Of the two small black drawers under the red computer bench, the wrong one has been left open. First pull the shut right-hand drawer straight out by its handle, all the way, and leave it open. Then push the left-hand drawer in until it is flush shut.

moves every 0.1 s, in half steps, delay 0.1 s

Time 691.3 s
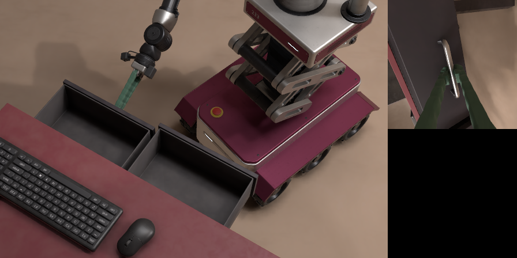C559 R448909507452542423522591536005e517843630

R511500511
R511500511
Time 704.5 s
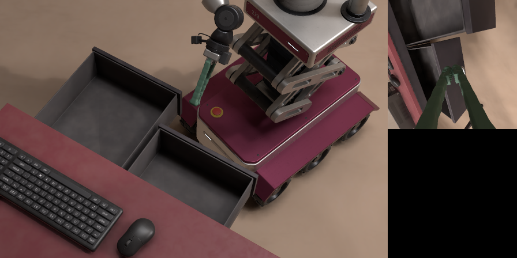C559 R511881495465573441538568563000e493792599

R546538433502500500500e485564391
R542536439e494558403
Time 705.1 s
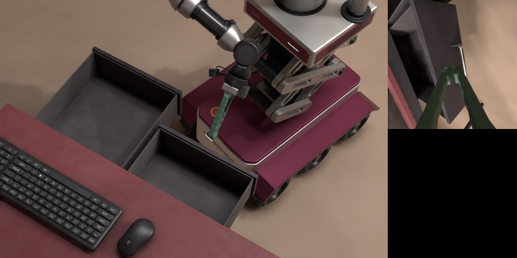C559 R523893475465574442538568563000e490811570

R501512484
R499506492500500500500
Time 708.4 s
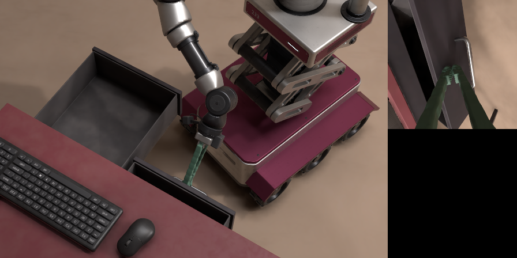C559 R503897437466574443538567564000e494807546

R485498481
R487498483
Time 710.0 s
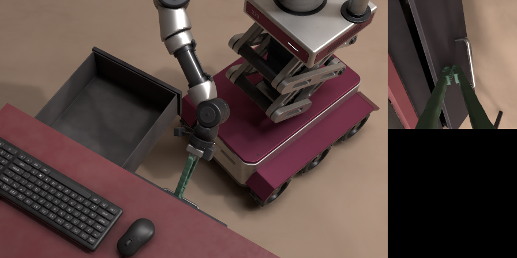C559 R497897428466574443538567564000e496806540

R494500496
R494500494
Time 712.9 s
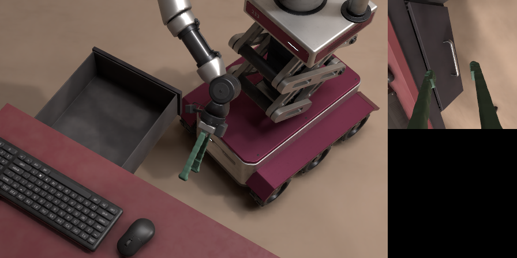C559 R506887443465574442538567564077e493799549

R528470538e497492518
R522476531502500500506e497492514
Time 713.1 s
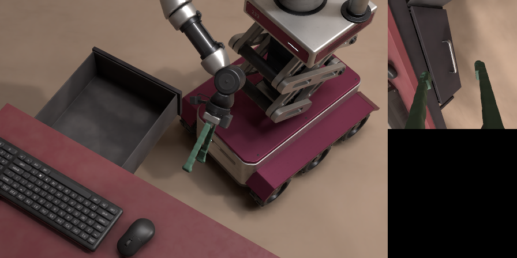C559 R509883448465574442538568563092e493796552

R515480523e500488504
R507486514e500496502
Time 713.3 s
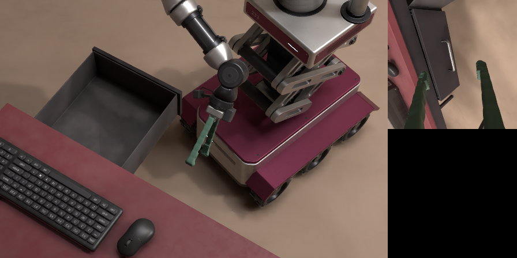C559 R511881451465574442538567564096e492795555

R503494508e500500498
hold
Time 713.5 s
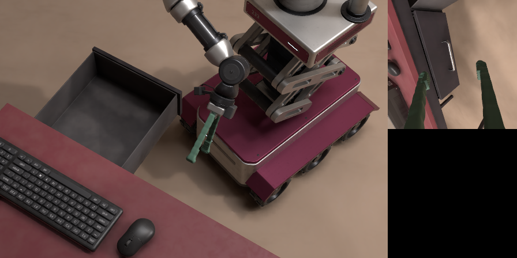C559 R511880452465574443538567564096e492793555

hold
hold
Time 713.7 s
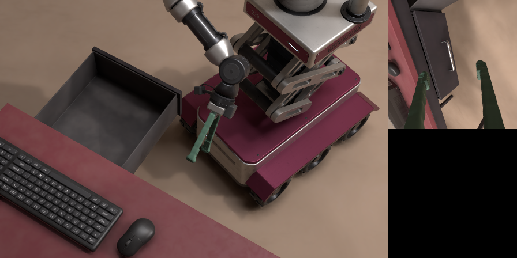C559 R512880452465574443538567564096e492793556

hold
hold
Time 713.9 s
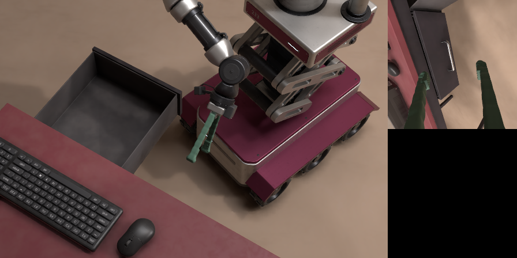C559 R511880452465574443538567564096e492793556

hold
hold
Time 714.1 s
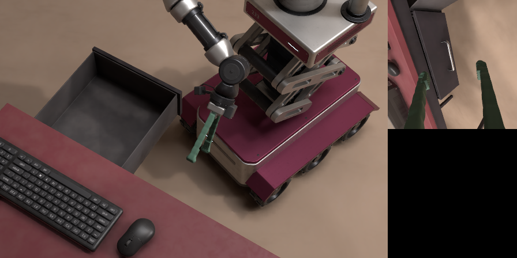C559 R511880452465574443538567564096e492793556

hold
hold
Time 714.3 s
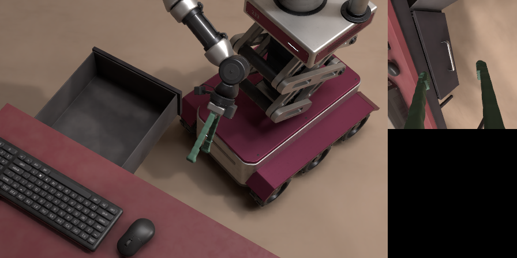C559 R511880452465574443538567564096e492793556

done
